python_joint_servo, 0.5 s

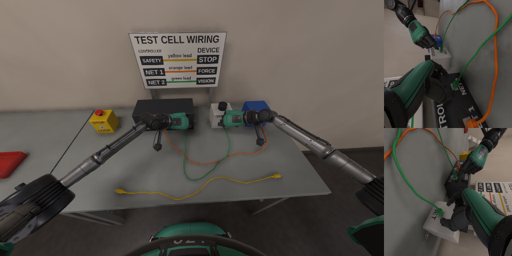R joints 38 50 -45 90 87 -39 -93, 584 -201 81, 67 1 -74, -1 100 0, 23, tips 15 21 124, 15 75 125, 7 44 69, -10 42 60, -22 40 55. L joints 41 30 -51 91 53 -40 -66, 579 27 80, 68 -2 -74, 1 100 -2, 23, tips 16 -21 124, 15 -76 125, 7 -44 67, -10 -41 61, -22 -40 55. Torso joints 289. Base. Head -2 43. Camera 117 -3 563, 67 -3 -74, -4 -100 0
right.servo_j([0.671, 0.875, -0.789, 1.565, 1.520, -0.677, -1.631])
right.gripper.move(0.023)
right.move_thumb(0.015, 0.021, 0.124)
right.move_index(0.015, 0.075, 0.125)
right.move_middle(0.007, 0.044, 0.069)
right.move_ring(-0.010, 0.042, 0.060)
right.move_little(-0.022, 0.040, 0.055)
left.servo_j([0.714, 0.517, -0.888, 1.586, 0.932, -0.699, -1.145])
left.gripper.move(0.023)
left.move_thumb(0.016, -0.021, 0.124)
left.move_index(0.015, -0.076, 0.125)
left.move_middle(0.007, -0.044, 0.067)
left.move_ring(-0.010, -0.041, 0.061)
left.move_little(-0.022, -0.040, 0.055)
torso.move(0.289)
base.move(0.000, 0.000, 0.000)
head.move(-0.040, 0.751)

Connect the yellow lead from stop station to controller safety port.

right.servo_j([0.548, 1.025, -0.747, 1.914, 0.924, -0.623, -0.829])
right.gripper.move(0.026)
right.move_thumb(0.016, 0.019, 0.125)
right.move_middle(0.006, 0.044, 0.074)
right.move_ring(-0.010, 0.042, 0.064)
right.move_little(-0.022, 0.039, 0.060)
left.servo_j([0.568, 0.519, -0.800, 1.882, 0.457, -0.901, -0.656])
left.gripper.move(0.026)
left.move_thumb(0.016, -0.018, 0.124)
left.move_index(0.015, -0.075, 0.125)
left.move_middle(0.007, -0.044, 0.073)
left.move_ring(-0.010, -0.040, 0.066)
left.move_little(-0.022, -0.040, 0.058)
